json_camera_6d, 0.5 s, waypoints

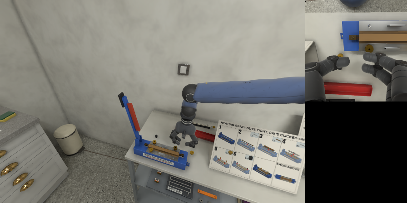R 186 262 798, 1 84 54, -92 -21 34, 28, tips 0 -26 159, 15 25 160, -15 24 160. Camera 766, 0 -84 -54
{"arm": {"position": [0.186, 0.262, 0.798], "rotation": [-0.400, 0.496, -0.771, -0.917, -0.209, 0.341], "gripper": 0.028, "thumb": [0.000, -0.026, 0.159], "index": [0.015, 0.025, 0.160], "middle": [-0.015, 0.024, 0.160]}}

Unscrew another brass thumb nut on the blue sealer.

{"arm": {"position": [0.146, 0.280, 0.803], "rotation": [-0.946, 0.180, -0.268, -0.323, -0.509, 0.798], "gripper": 0.028, "thumb": [0.000, -0.026, 0.159], "index": [0.015, 0.024, 0.160], "middle": [-0.015, 0.024, 0.160]}}
